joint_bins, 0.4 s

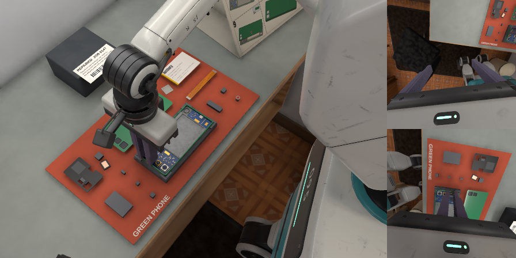R joints 117 18 -113 99 -66 74 -2, 427 -52 47, 0 0 -100, 96 -28 0, 13. L joints -15 130 43 108 134 -96 42, 352 284 235, 0 0 -100, 0 -100 0, 128. Torso joints 305. Camera 229 229 709, 17 -48 -86, -93 -37 2

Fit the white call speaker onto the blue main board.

127 128 128 129 127 127 129 16 128 128 128 128 128 128 128 255 128
